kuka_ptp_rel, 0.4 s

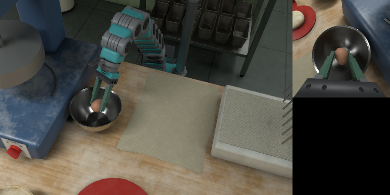R joints -16 11 6 1 -22 36 -155, 685 -49 957, 55 -13 -83, -48 -85 -19, 44. Torso joints 200. Camera 1330 274 1878, -62 -14 -77, -28 96 5

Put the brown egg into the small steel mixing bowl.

PTP_REL {A1 3.47, A2 0.71, A3 -0.48, A4 0.43, A5 4.04, A6 0.34, A7 0.54}
GRIP(37.8)
